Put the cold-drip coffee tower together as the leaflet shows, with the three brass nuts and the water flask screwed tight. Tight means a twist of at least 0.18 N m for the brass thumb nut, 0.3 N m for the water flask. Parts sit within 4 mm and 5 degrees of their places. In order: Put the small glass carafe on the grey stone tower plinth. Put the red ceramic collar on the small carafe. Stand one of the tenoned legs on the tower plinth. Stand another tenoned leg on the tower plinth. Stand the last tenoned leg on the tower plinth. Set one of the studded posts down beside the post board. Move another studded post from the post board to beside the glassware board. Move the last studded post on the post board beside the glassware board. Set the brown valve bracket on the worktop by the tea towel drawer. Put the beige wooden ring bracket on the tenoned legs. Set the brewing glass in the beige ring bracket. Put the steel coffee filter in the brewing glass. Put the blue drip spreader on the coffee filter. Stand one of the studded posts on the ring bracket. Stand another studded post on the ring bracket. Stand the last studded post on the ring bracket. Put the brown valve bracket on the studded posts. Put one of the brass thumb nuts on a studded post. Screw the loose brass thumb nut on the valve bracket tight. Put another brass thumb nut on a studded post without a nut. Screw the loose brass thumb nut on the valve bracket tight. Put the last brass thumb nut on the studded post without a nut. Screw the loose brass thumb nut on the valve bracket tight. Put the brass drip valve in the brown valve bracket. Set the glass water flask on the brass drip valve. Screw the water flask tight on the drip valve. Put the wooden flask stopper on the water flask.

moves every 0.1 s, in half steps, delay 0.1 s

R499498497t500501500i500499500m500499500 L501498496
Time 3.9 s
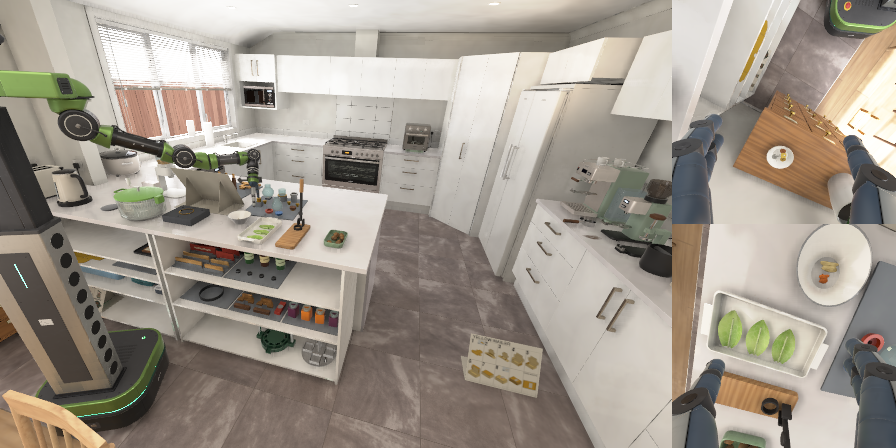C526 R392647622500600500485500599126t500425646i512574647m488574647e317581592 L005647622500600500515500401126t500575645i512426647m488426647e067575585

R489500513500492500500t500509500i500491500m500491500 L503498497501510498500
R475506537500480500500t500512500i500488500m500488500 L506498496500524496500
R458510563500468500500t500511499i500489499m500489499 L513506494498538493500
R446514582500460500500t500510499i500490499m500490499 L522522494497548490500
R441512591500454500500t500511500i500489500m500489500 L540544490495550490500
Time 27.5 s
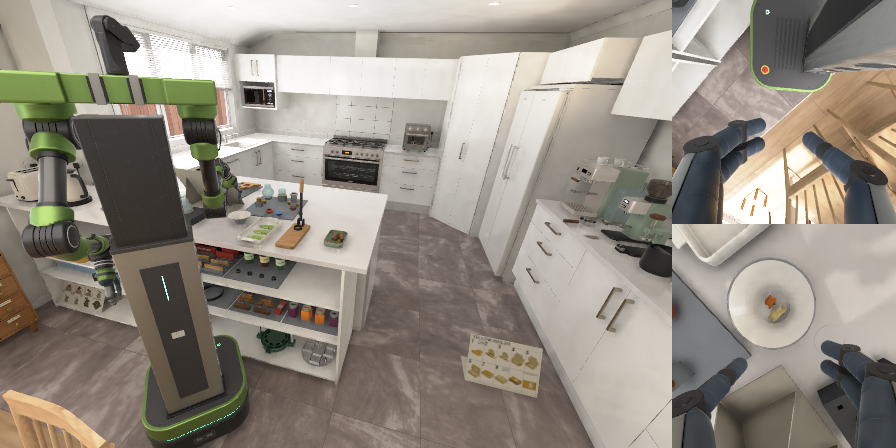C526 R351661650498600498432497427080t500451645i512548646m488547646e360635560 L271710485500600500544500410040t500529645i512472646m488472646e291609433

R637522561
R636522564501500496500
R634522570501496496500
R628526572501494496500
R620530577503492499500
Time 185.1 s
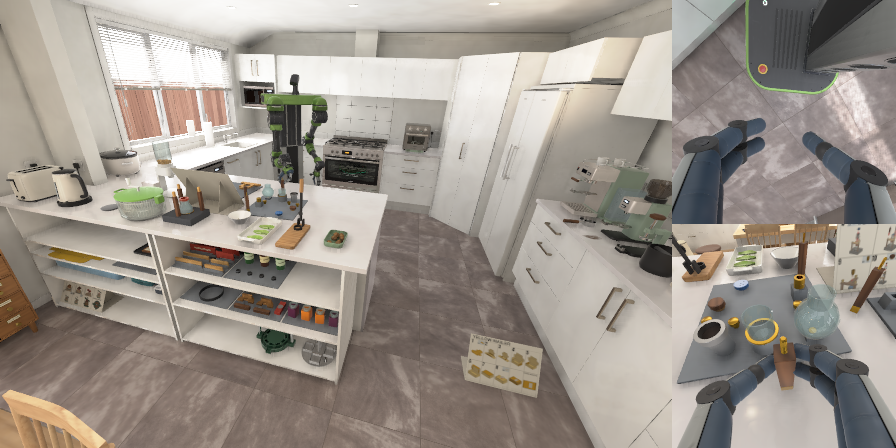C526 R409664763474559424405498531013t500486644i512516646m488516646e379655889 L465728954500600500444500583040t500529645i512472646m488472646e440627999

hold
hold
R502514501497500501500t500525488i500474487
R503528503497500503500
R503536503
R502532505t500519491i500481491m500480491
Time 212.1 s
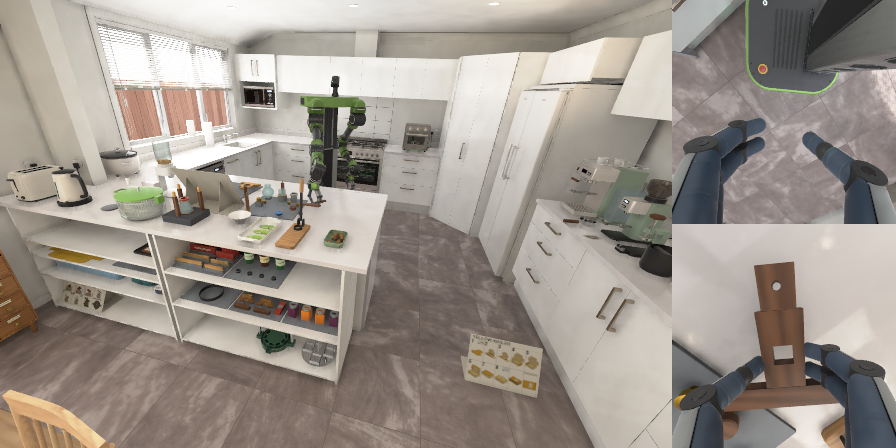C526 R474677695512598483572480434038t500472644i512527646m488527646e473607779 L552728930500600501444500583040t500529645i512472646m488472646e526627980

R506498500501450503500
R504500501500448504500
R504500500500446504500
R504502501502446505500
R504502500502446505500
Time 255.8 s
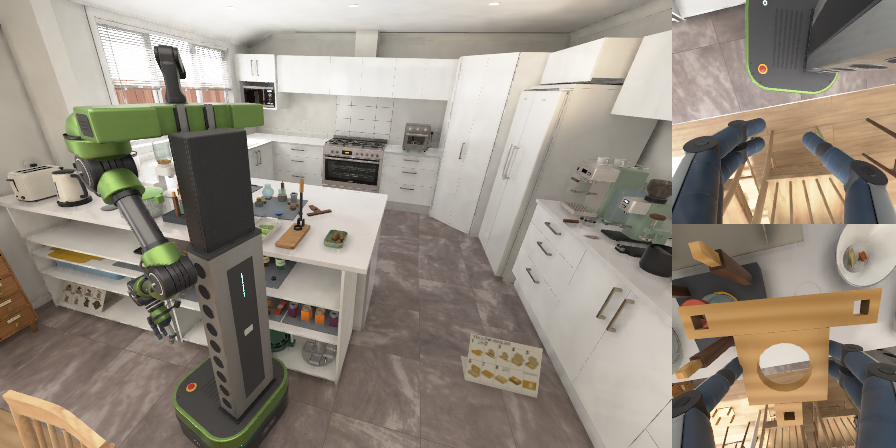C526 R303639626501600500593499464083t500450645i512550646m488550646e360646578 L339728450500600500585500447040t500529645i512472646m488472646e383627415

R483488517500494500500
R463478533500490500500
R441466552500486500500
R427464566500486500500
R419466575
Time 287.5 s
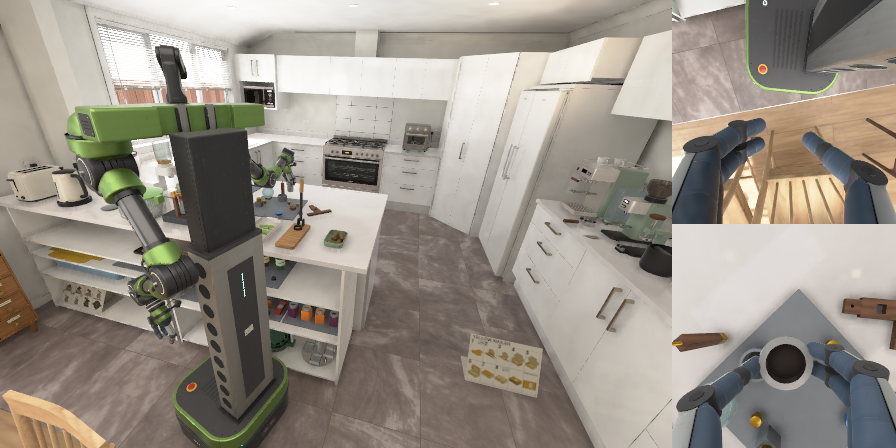C526 R426652728520597517565500424046t500470644i512532646m488533647e406616623 L340728450500600499585500447040t500529645i512472646m488472646e383627415

R394400463498496499500
R389406460498496499500
R386410457
R383416454497496501500
R382420451499494502500
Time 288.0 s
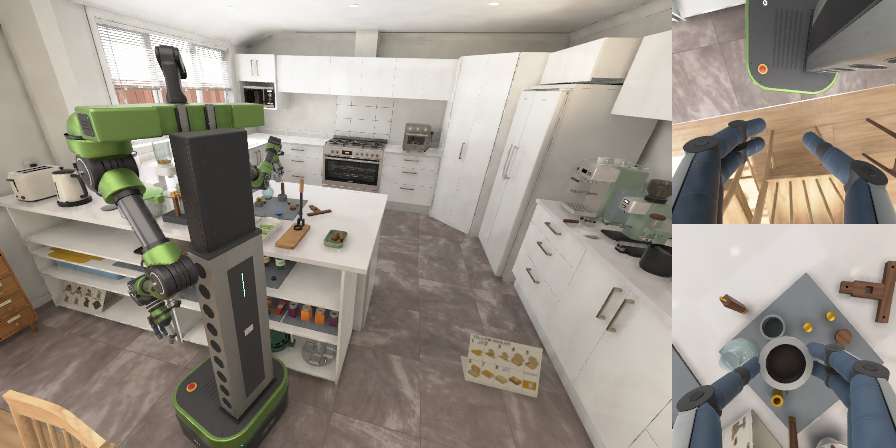C526 R405633721520597517567499426046t500470644i512532646m488533647e397618622 L339728450500600499585500447040t500529645i512472646m488472646e383627415

R381426449499494502500
R378430445500494500500
R376434443498494499500
R375438440498494499500
R377440441498492499500
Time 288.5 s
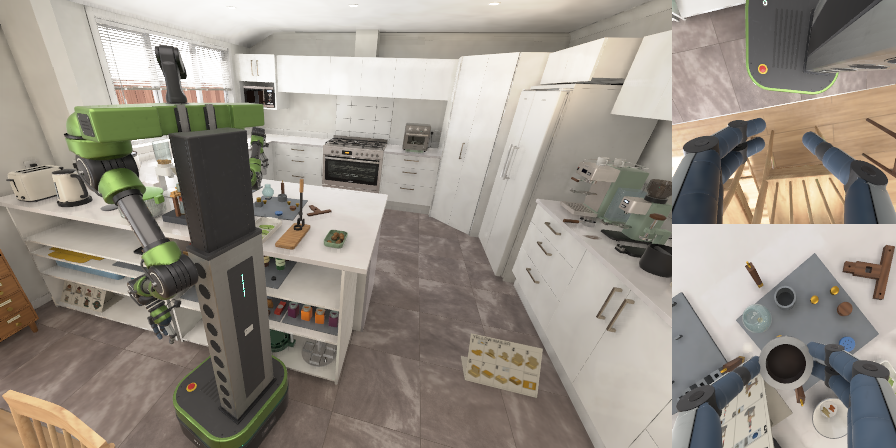C526 R382619712519597518570500429046t500470644i512532646m488533647e386619622 L339728450500600499585500447040t500529645i512472646m488472646e383627415

R377444441500492500500
R375446440499492502500
R372450437499492502500
R371452434497490501500t500530489
R370456431498490499500
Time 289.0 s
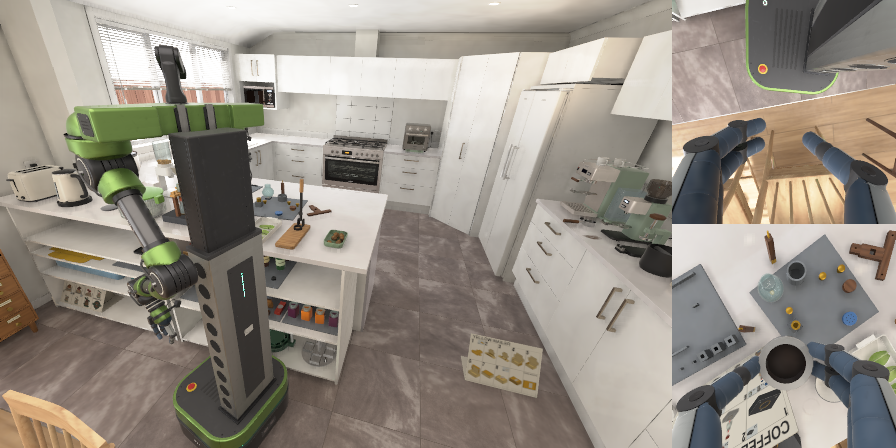C526 R358608701518597518574499432046t500470644i512532646m488533647e373618622 L339728450500600499585500447040t500529645i512472646m488472646e383627415

R373460430498488499500
R375466429500488500500
R376470427500488500500
R375476425500488500500
R374480420500488500500
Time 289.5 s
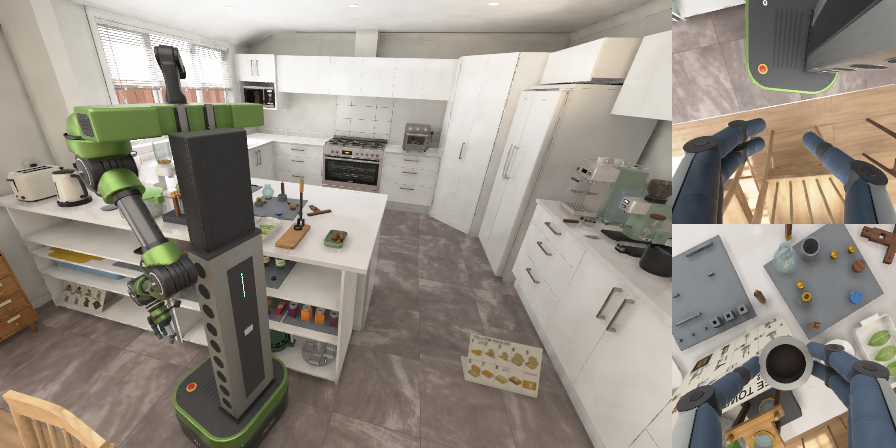C526 R332601689517597519579499438046t500470644i512532646m488533647e358615619 L339728450500600499585500447040t500529645i512472646m488472646e383627415

R375484418499486502500
R376492417497486501500
R379500415498486499500
R380508416498484499500
R382514417500484500500
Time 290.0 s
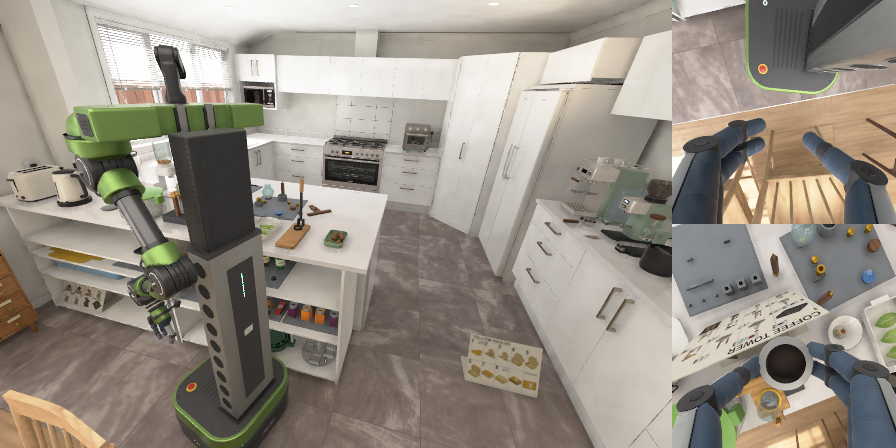C526 R308599674515597520584498445046t500470644i512532646m488533647e344614612 L339728450500600499585500447040t500529645i512472646m488472646e383627415

R385524416500482500500
R389534415499482502500
R397550417499482502500
R412560424499482502500
R435562440500484500500
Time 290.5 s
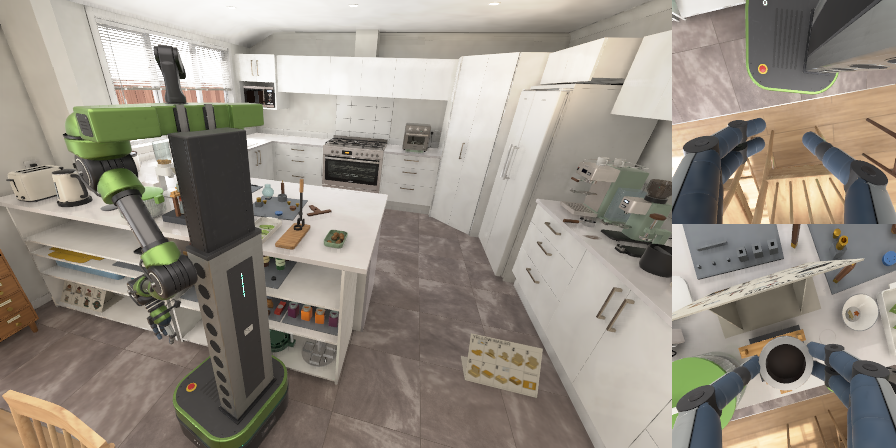C526 R285605658513597521589498455046t500470644i512532646m488533647e333616601 L339728450500600499585500447040t500529645i512472646m488472646e383627415

R460556460500486500500
R479544477
R493530486499494502500
R497518490
hold
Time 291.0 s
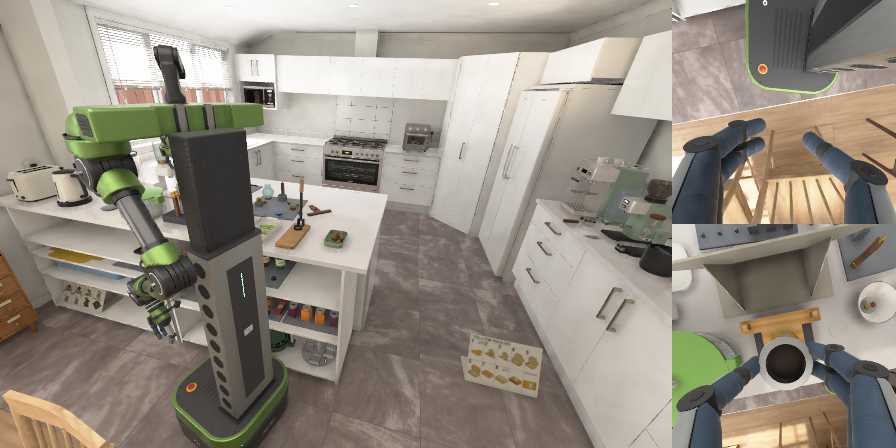C526 R276615650511597522593498463046t500470644i512532646m488533647e333622594 L339728450500600499585500447040t500529645i512472646m488472646e383627415

hold
hold
R501498498
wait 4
R505498498
hold
hold
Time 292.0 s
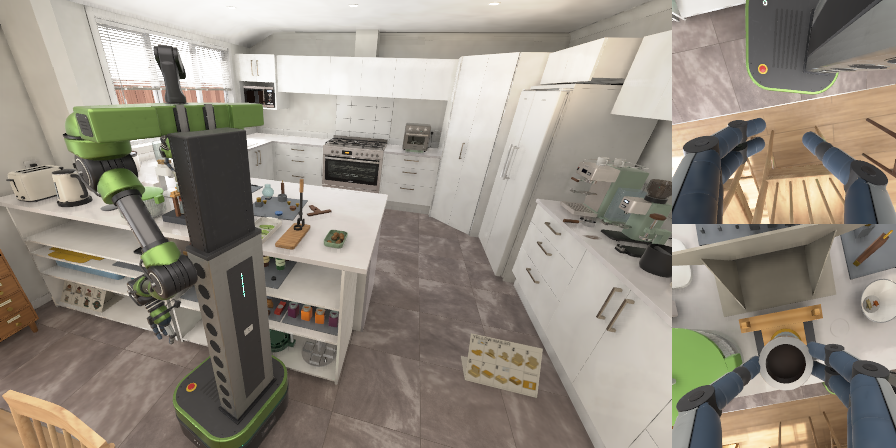C526 R276616650510597522593498464046t500470644i512532646m488533647e333623593 L339728450500600499585500447040t500529645i512472646m488472646e383627415

hold
R503498499
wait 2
R502508501
R504516501498500499500
R504522501
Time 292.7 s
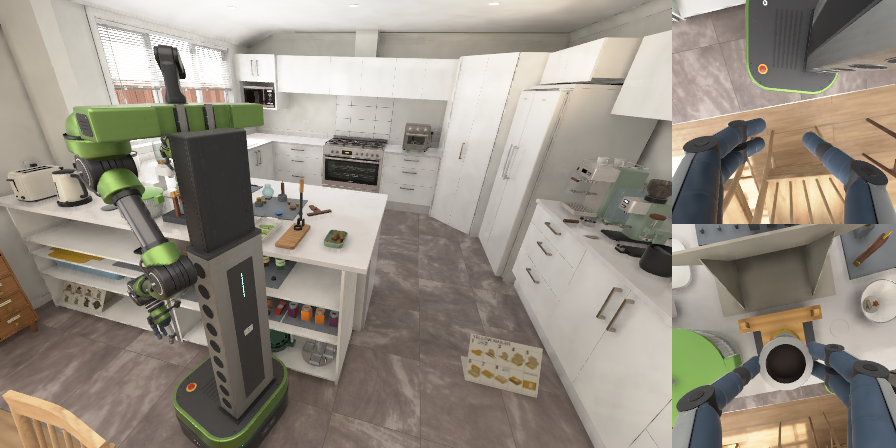C526 R276617650510597522593498464046t500470644i512532646m488533647e334623593 L339728450500600499585500447040t500529645i512472646m488472646e383627415

R504520501
R503518499
R503516499
R501512498
hold
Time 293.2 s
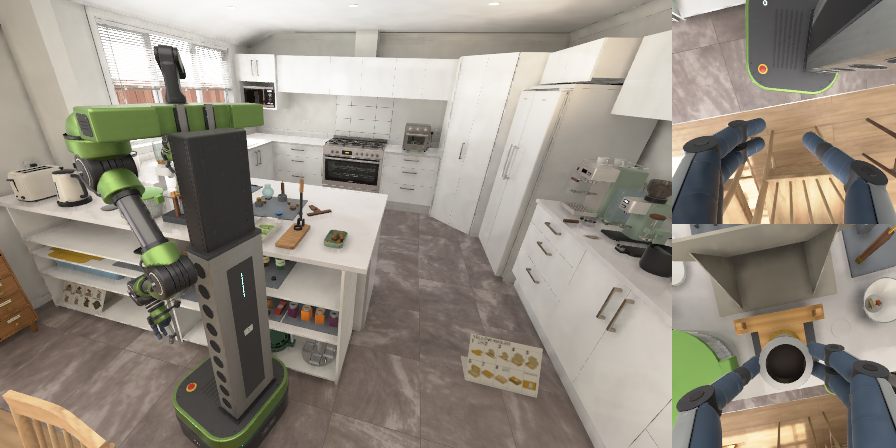C526 R276621650511597521593497464046t500470644i512532646m488533647e335625592 L339728450500600499585500447040t500529645i512472646m488472646e383627415

hold
hold
hold
R501512498
R501524498
R501538498
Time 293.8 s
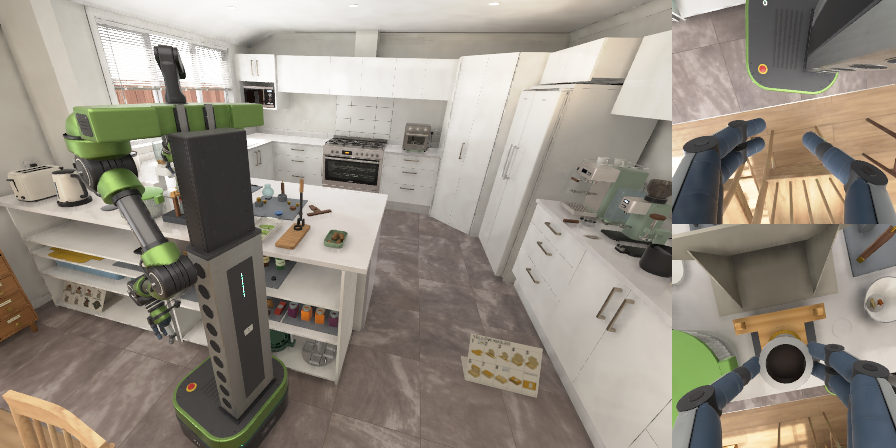C526 R276623650511597521593497464046t500470644i512532646m488533647e336625592 L339728450500600499585500447040t500529645i512472646m488472646e383627415

R501542498
R501542498
R501540498
R501532498
R503526499
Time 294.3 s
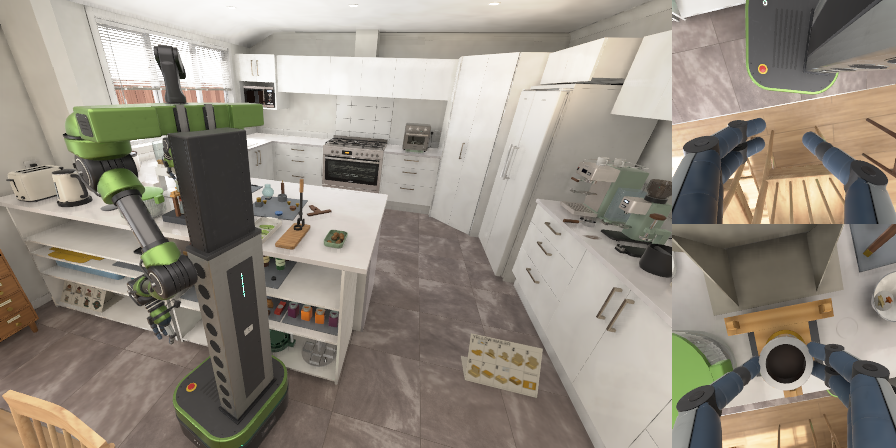C526 R276631650511597521593497464046t500470644i512532646m488533647e338629590 L339728450500600500585500447040t500529645i512472646m488472646e383627415

R503516499
hold
hold
hold
Rt500515496i500486497m500485497
Rt500501500i500500501m500499500
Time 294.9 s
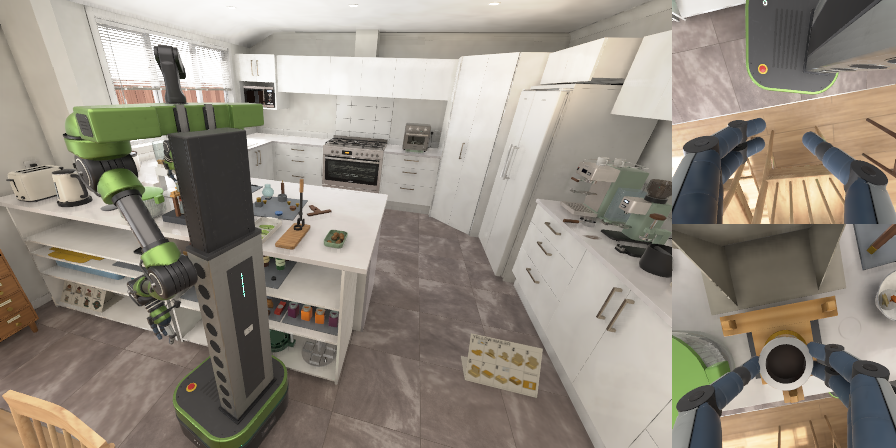C526 R276633650511597521593498464047t500469644i512532646m488533647e340630589 L339728450500600500585500447040t500529645i512472646m488472646e383627415

Rt500499500i500501500m500501500
Rt500498500i500502500m500503500
Rt500497500i500503500m500503500
Rt500492500i500508500m500507500
Rt500485501i500514500m500513500
Ri500511500m500511500
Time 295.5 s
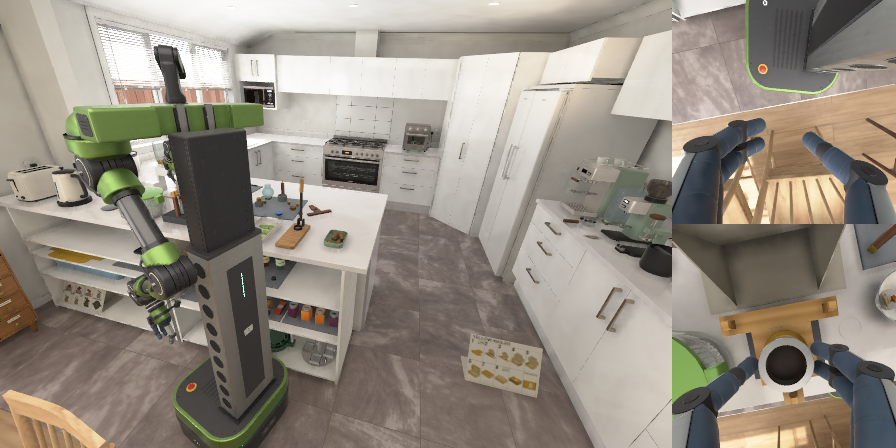C526 R276634651511597521593497464060t500462645i512539647m488539647e340631589 L339728450500600499585500447040t500529645i512472646m488472646e383627415

hold
Rt500497500
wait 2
R503480499m500499500
R505450498
R525426497499504502500
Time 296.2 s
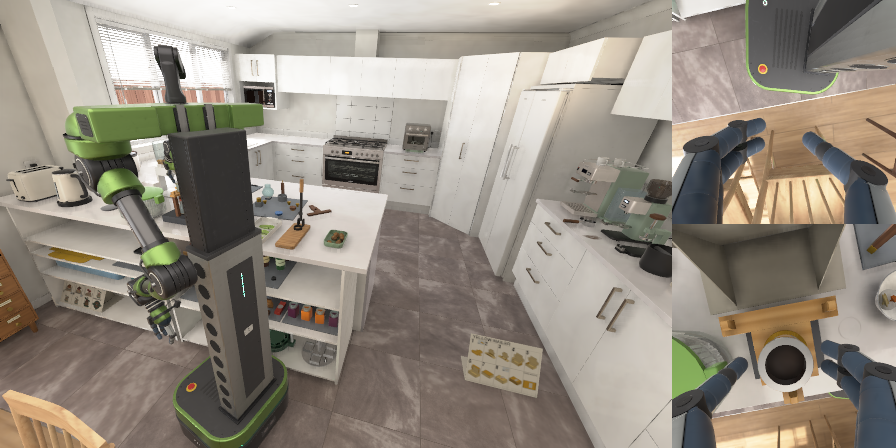C526 R276634650511597521593497464079t500451645i512547647m488548647e340631589 L339728450500600499585500447040t500529645i512472646m488472646e383627415

R558418495496506505500
R594436492496508505500
R624464491495506507500
R639492490496504505500
R647514492495502502500
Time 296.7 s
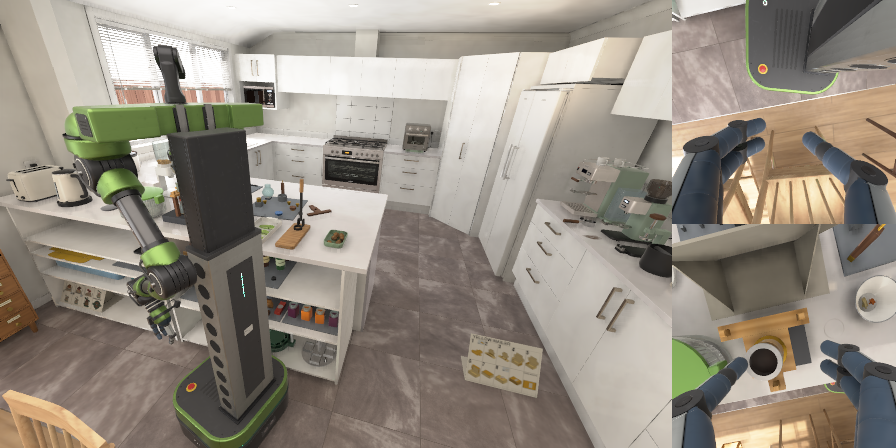C526 R287621649509598519592499461079t500451645i512548647m488547647e341630592 L339728450500600500585500447040t500529645i512472646m488472646e383627415

R649528494495502502500
R647536498496502500500
R644540499496504500500
R644544501496504500500
R645548503494504500500
